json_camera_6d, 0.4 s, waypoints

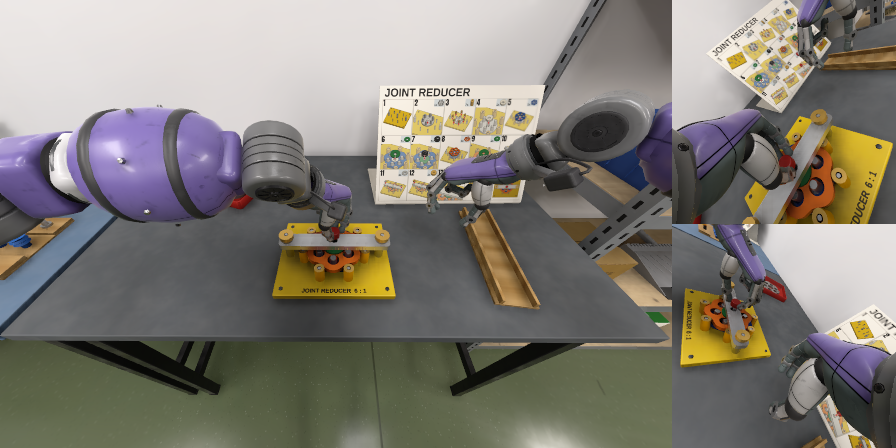R 223 -21 441, 0 70 71, -70 -51 50, 45, tips 14 17 124, 24 77 126, 6 77 125, -10 40 66. L -3 13 446, 0 71 71, -50 61 -61, 16, tips 15 -31 124, 24 -61 125, 6 -63 125, -10 -43 56. Base. Head 0 45. Camera 418, 0 -71 -71
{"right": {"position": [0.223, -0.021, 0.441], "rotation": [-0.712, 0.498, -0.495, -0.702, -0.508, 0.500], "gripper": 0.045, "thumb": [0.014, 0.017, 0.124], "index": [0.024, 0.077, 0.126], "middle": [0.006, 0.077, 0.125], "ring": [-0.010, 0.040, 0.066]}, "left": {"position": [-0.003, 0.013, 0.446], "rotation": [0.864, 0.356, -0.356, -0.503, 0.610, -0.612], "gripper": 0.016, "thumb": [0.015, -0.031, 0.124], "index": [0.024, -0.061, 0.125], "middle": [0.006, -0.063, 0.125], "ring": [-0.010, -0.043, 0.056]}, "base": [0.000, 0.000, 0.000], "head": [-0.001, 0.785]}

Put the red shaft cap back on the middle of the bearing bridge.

{"right": {"position": [0.222, -0.021, 0.441], "rotation": [-0.712, 0.498, -0.495, -0.702, -0.508, 0.500], "gripper": 0.045, "thumb": [0.015, 0.017, 0.124], "index": [0.024, 0.077, 0.126], "middle": [0.006, 0.077, 0.125], "ring": [-0.010, 0.040, 0.066]}, "left": {"position": [-0.002, 0.017, 0.449], "rotation": [0.864, 0.356, -0.356, -0.503, 0.610, -0.612], "gripper": 0.000, "thumb": [0.016, -0.048, 0.119], "index": [0.023, -0.054, 0.123], "middle": [0.006, -0.054, 0.121], "ring": [-0.010, -0.043, 0.056]}, "base": [0.000, 0.000, 0.000], "head": [0.001, 0.784]}
